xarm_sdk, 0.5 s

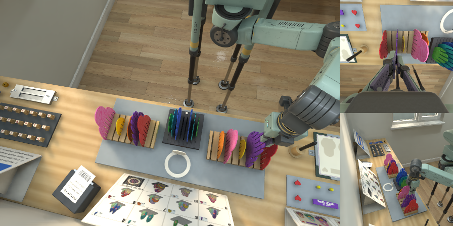R 653 171 1024, 0 0 -100, 2 -100 0, 2. Camera 870 -55 1650, -36 -14 -92, -22 97 -6
arm.set_servo_cartesian([653.3, 171.3, 1024.4, -180.0, 0.3, 1.1])
arm.set_gripper_position(17)

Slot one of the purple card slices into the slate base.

arm.set_servo_cartesian([605.8, 169.2, 1059.1, -179.8, 0.3, 1.1])
arm.set_gripper_position(0)
